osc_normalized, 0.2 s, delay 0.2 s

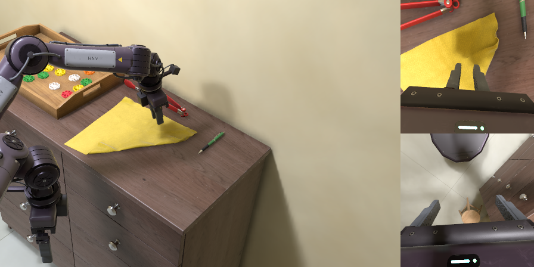R 305 44 156, 0 0 -100, 0 100 0, 110. L 577 551 66, 19 4 -98, 38 -92 4, 23. Camera 460 -672 1079, 16 74 -65, 99 -13 9

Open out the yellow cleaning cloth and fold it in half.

[0.000, 0.000, 0.000, 0.000, 0.000, 0.000, -1.00, -0.170, 0.104, -0.020, 0.021, 0.084, -0.387, 0.55]
